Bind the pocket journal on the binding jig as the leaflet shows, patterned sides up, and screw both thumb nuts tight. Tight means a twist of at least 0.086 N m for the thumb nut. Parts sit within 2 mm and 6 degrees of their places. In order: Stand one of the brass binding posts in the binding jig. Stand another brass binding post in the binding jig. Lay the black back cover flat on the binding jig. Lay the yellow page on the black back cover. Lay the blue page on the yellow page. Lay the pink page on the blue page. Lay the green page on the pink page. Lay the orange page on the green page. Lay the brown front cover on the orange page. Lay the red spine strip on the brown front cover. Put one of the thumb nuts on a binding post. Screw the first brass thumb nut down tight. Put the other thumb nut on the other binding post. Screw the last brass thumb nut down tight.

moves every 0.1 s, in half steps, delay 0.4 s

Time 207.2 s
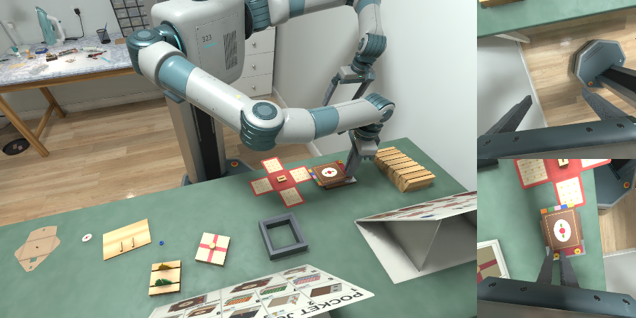C546 R592669391500600500509500600015e511594367 L604653476488597520402492479128e617562543

hold
R498498500500544498500
R498498502500586498500
R498498502500622498500
R498498502502634500500
R498498502502638500500
R498498500500640500500
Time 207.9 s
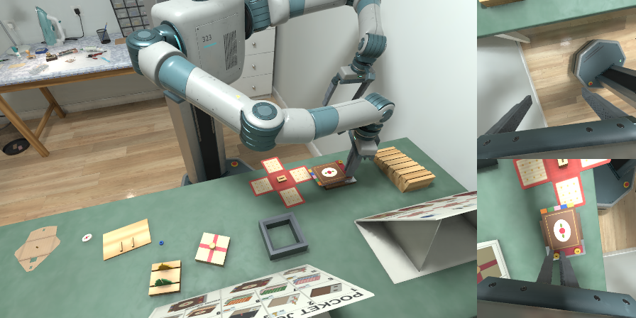C546 R592669391500600500520500598015e510594367 L604653476488597520402492479128e617562543

R498498500500640498500
R498498500500640498500e502522508
R496498500500640498500
R496498500500640500500
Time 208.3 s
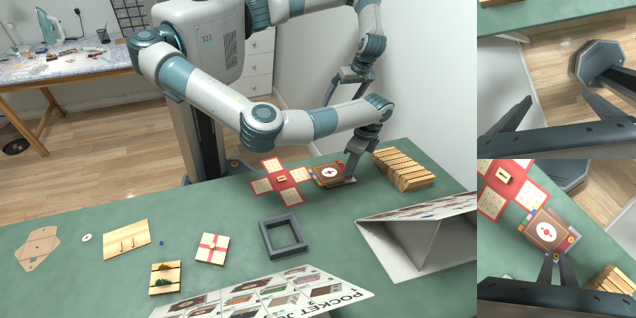C546 R592669391500600500581500559015e510596367 L604653476488597520402492479128e617562543

R496498500500640500500
R496498500500640500500
R496498500500640500500
R496500500500640500500
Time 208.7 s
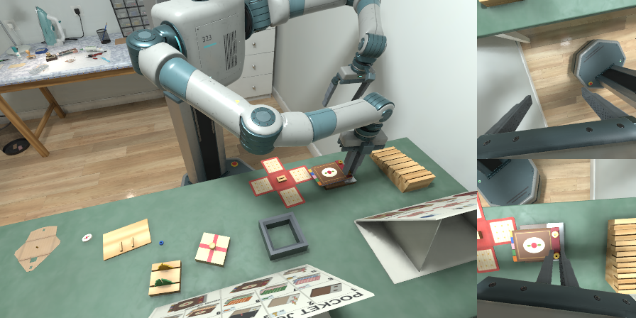C546 R593669391500600500599499485015e510599368 L604653476488597520402492479128e617562543

R496500500500640500500
R496498500500640500500e504524516
R496498500500640500500
R496500500500640500500
